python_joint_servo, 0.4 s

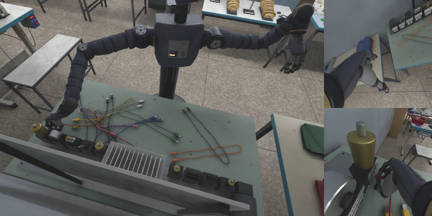R joints 72 74 -95 67 -137 59 -48, 528 -725 26, 45 -14 -88, -27 -96 1, 0, tips 16 36 105, 19 56 107, 7 45 63, -11 43 55, -22 42 50. L joints -6 84 62 107 91 -109 12, 352 497 376, 0 0 -100, -100 0 0, 96, tips 15 12 123, 21 -106 124, 4 -106 125, -13 -107 122, -28 -104 102. Torso joints 656. Base. Camera 954 -178 862, -57 8 -82, 6 100 5
right.servo_j([1.263, 1.295, -1.650, 1.177, -2.386, 1.022, -0.842])
right.gripper.move(0.000)
right.move_thumb(0.016, 0.036, 0.105)
right.move_index(0.019, 0.056, 0.107)
right.move_middle(0.007, 0.045, 0.063)
right.move_ring(-0.011, 0.043, 0.055)
right.move_little(-0.022, 0.042, 0.050)
left.servo_j([-0.108, 1.459, 1.075, 1.872, 1.587, -1.898, 0.214])
left.gripper.move(0.096)
left.move_thumb(0.015, 0.012, 0.123)
left.move_index(0.021, -0.106, 0.124)
left.move_middle(0.004, -0.106, 0.125)
left.move_ring(-0.013, -0.107, 0.122)
left.move_little(-0.028, -0.104, 0.102)
torso.move(0.656)
base.move(0.000, 0.000, 0.000)

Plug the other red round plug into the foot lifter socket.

right.servo_j([1.252, 1.282, -1.647, 1.159, -2.410, 0.985, -0.810])
right.move_thumb(0.021, 0.053, 0.096)
right.move_index(0.022, 0.041, 0.097)
right.move_middle(0.007, 0.045, 0.062)
left.servo_j([-0.112, 1.463, 1.069, 1.870, 1.587, -1.890, 0.214])
